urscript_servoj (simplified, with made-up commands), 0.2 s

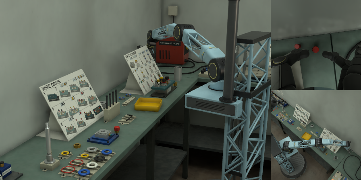R joints 34 68 6 38 7 57 51, 947 -502 69, 36 1 -93, 4 -100 1, 38, tips 0 -32 158, 30 124 157, 0 30 160, -30 125 157. Torso joints 480. Base. Camera -812 2098 809, 55 -78 -28, -82 -57 -1
servoj([0.6003, 1.1940, 0.1011, 0.6577, 0.1293, 0.9900, 0.8950])
rq_move(191)
set_thumb([0.000, -0.032, 0.158])
set_index([0.030, 0.124, 0.157])
set_middle([0.000, 0.030, 0.160])
set_ring([-0.030, 0.125, 0.157])
set_torso([0.480])
set_base([0.000, 0.000, 0.0000])

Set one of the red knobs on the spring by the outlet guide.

servoj([0.6010, 1.1993, 0.1016, 0.6626, 0.1350, 0.9746, 0.9037])
rq_move(190)
set_ring([-0.030, 0.124, 0.157])
set_base([0.000, 0.000, 0.0001])
